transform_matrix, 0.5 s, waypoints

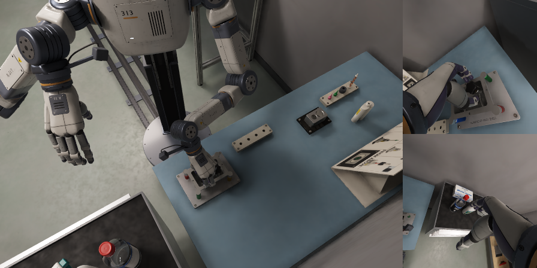R 544 -154 551, 0 0 -100, 100 0 0, 96, tips 15 -12 123, 21 106 124, 4 106 125, -13 107 122, -28 104 102. L 527 104 108, 1 -1 -100, -87 -50 0, 45, tips 15 -16 124, 24 -77 125, 6 -77 125, -10 -40 66, -22 -39 59. Base. Camera 907 81 1156, -47 4 -88, 15 99 -4
right matrix: 0.000 1.000 0.000 0.544 1.000 0.000 -0.001 -0.154 -0.001 0.000 -1.000 0.551; gripper: 0.096; thumb: 0.015 -0.012 0.123; index: 0.021 0.106 0.124; middle: 0.004 0.106 0.125; ring: -0.013 0.107 0.122; little: -0.028 0.104 0.102
left matrix: 0.497 -0.868 0.007 0.527 -0.868 -0.497 -0.010 0.104 0.012 -0.001 -1.000 0.108; gripper: 0.045; thumb: 0.015 -0.016 0.124; index: 0.024 -0.077 0.125; middle: 0.006 -0.077 0.125; ring: -0.010 -0.040 0.066; little: -0.022 -0.039 0.059
base: 0.000 0.000 0.000

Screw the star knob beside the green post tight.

right matrix: 0.000 1.000 0.000 0.544 1.000 0.000 0.000 -0.154 0.000 0.000 -1.000 0.551
left matrix: 0.788 -0.616 -0.001 0.526 -0.616 -0.788 0.005 0.103 -0.004 -0.004 -1.000 0.107; gripper: 0.036; thumb: 0.015 -0.019 0.125; index: 0.023 -0.075 0.126; middle: 0.006 -0.076 0.126; little: -0.021 -0.039 0.060
